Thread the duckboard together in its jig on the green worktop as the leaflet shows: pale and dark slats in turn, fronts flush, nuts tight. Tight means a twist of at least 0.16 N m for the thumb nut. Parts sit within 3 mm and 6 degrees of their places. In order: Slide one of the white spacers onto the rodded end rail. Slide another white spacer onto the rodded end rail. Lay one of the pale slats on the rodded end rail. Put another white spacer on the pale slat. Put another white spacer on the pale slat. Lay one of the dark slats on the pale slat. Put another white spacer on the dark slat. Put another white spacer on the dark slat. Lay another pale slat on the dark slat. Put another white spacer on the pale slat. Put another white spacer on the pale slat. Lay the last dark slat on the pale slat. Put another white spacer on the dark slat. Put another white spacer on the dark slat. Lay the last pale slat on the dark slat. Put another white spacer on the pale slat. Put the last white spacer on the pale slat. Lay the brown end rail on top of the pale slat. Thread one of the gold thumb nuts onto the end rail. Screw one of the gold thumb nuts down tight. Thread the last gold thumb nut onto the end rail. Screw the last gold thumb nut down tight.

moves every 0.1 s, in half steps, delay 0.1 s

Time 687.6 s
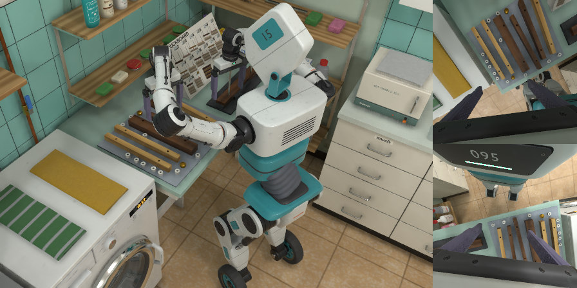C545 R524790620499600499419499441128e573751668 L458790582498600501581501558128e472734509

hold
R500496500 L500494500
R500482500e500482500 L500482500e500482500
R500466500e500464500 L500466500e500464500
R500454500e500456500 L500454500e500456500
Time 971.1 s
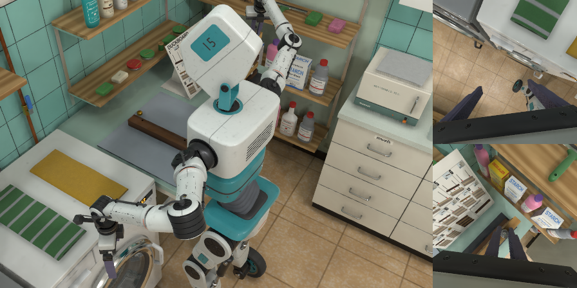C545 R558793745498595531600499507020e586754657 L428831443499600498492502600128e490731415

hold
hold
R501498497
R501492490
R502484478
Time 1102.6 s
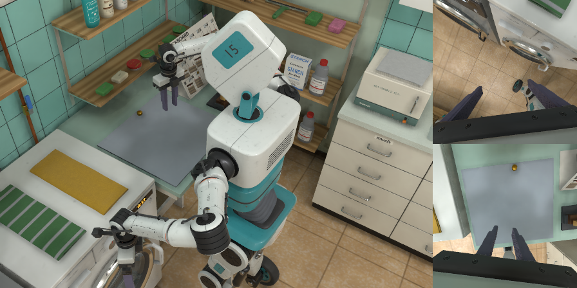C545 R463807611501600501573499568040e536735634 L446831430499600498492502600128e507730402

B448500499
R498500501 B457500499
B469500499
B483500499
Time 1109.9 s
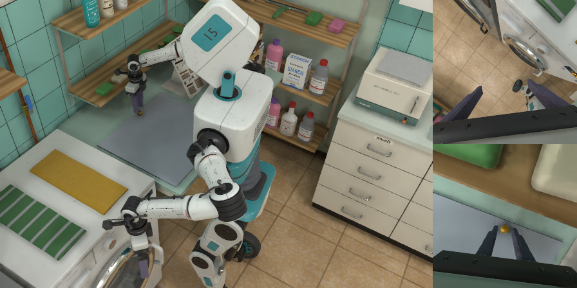C545 R417854661500600500532499595040e491766664 L450831443499600498471502596128e516731429

R506516499
R503518501
R500518500
R498516501
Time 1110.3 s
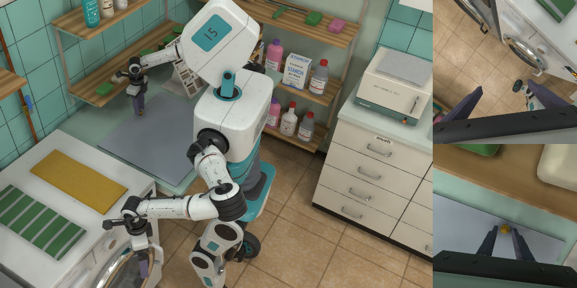C545 R418857661500600502533498594040e491767665 L450831443499600498471502596128e516731429

R498512501
R500510500
hold
hold
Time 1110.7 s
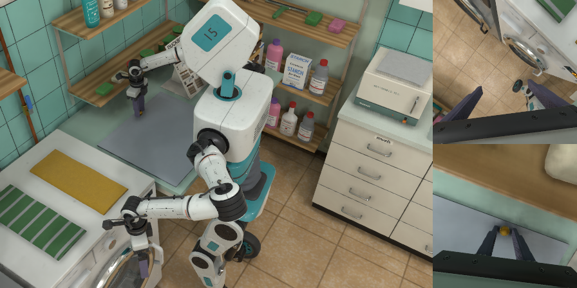C545 R418860661500600502533499594040e491769664 L450831443499600498471502596128e516731429

R500500500500500500460
hold
hold
hold
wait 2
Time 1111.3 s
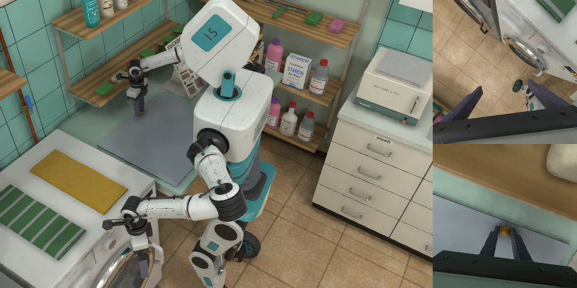C545 R418860661500600502533499594026e491769664 L450831443499600498471502596128e516731429

hold
hold
R499480498
R499460498
R502436499
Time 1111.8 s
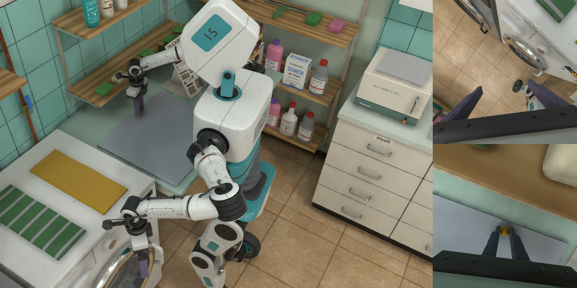C545 R418859661500600502533498594026e491768664 L450831443499600498471502596128e516731429

R506422499500498500500
R515416498499492498500e521450518
R524416498499488498500
R530418497499484498500
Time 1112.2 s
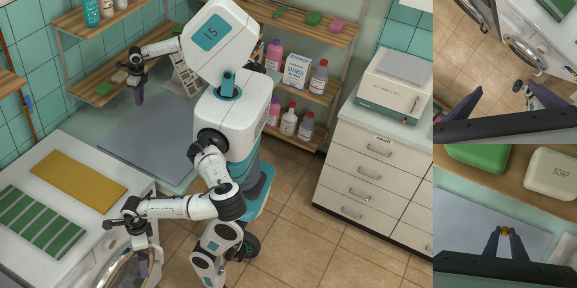C545 R420840660500600502529498596026e494759668 L450831443499600498471502596128e516731429

R532420496499482498500
R532416496499484498500
R532416496499484498500
R534418495500482500500e534458511
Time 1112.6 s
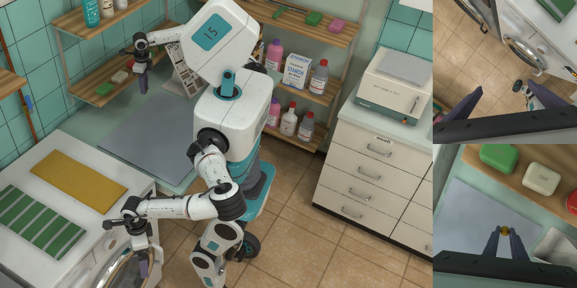C545 R427822659500600502517499599026e502749673 L450831443499600498471502596128e516731429

R534420495500482500500
R535418497499484498500
R535418497499484498500
R532418496499482498500
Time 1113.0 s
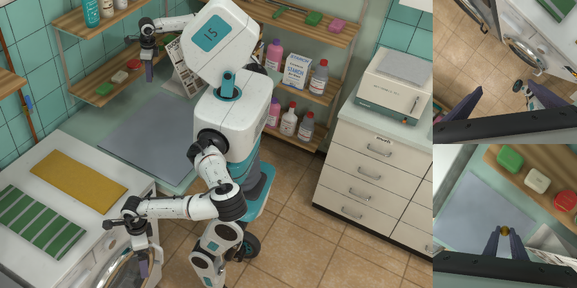C545 R435804658499600501504499600026e509741675 L450831443499600498471502596128e516732429

R533416498499482498500
R535418497501484497500
R537424496502484499500
R528442496500488500500
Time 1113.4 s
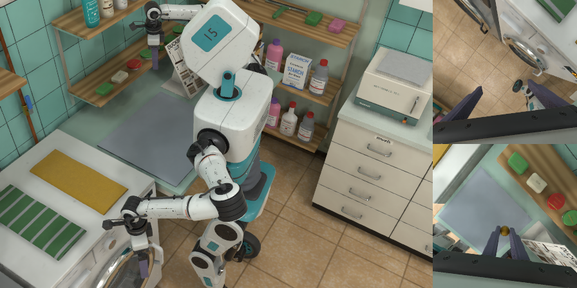C545 R443786657500600502490498600026e515735676 L450831443499600498471502596128e516732429

R519460497499492498500e511480496
R509482500
hold
R500500500
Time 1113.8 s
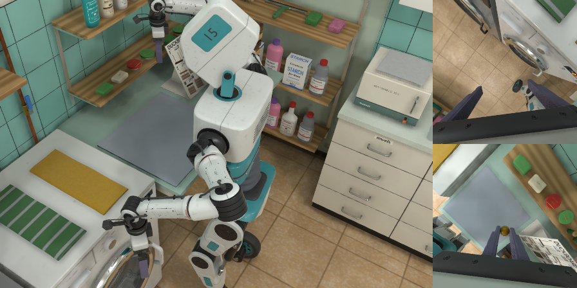C545 R446779657500600501485499599026e518731675 L450831443499600498471502596128e516731429

hold
B500500499
B501500490
B504500474
L499500503 B506500456
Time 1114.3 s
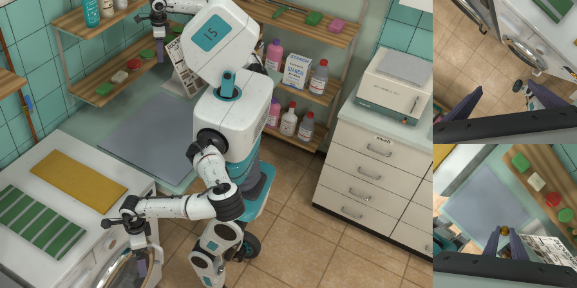C545 R449778658500600502487498599026e519731675 L447831445499600498473502596128e515731429

R500502504 L497500504 B508500444
B509499438
B509499439
B508500447
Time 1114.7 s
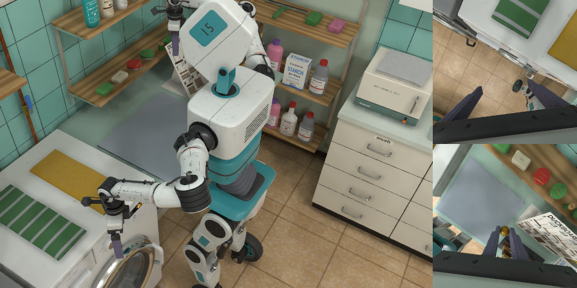C545 R466779674500600501505499600026e537731678 L427831464499600498490502600128e493732435

B506500460
B503500477
R499498498
R498498497 L501500497
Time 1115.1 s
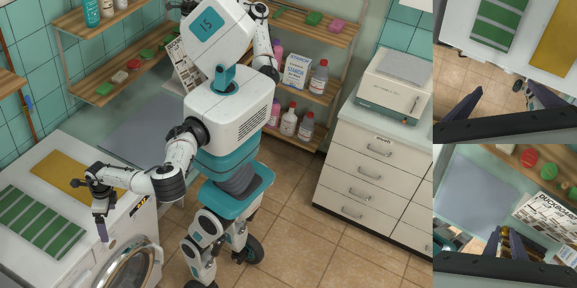C545 R477779681500600501515499599026e551731678 L417831476499600498501502600128e476732443

L501500497
hold
hold
hold
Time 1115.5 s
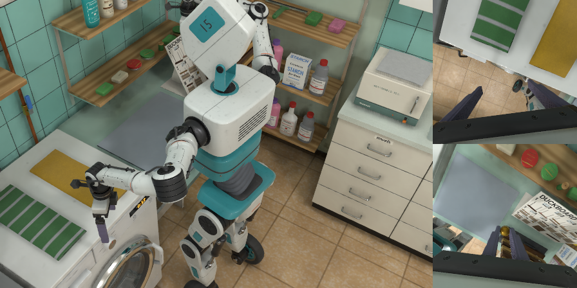C545 R476779681500600501515499599026e550731677 L417831476498600498500502600128e477731443

hold
R514498513500494500500
R531496526500488500500
R545492539498480501500
R557490549500474500500
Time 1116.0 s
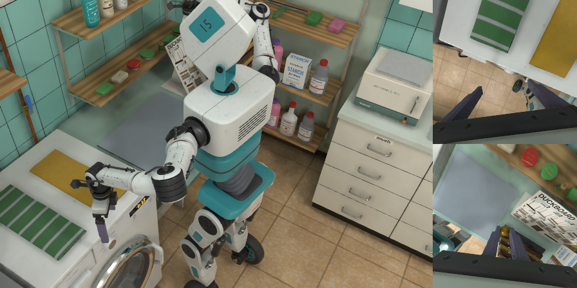C545 R478778682500600501512499599026e553732678 L417831476499600498500502600128e477731443

R562490555500472500500
R565490555499472498500
R565488555501474497500
R564488554502474499500e541500496
